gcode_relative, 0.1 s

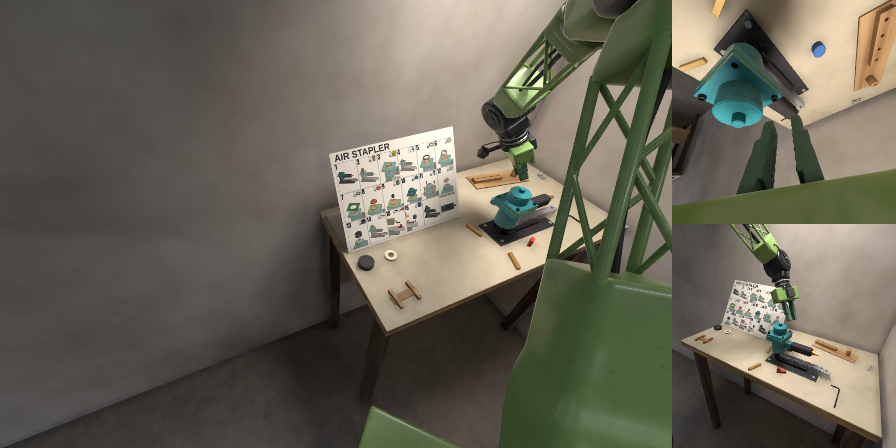R 881 3 186, 21 -48 -85, 92 39 0, 19. Base. Head 23 45. Camera 14 227 692, 65 28 -71, 40 -92 0

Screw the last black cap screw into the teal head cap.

G91 G1 X0.0 Y2.0 Z-2.4 A-1.5 B-0.3 C-7.1 S19.5
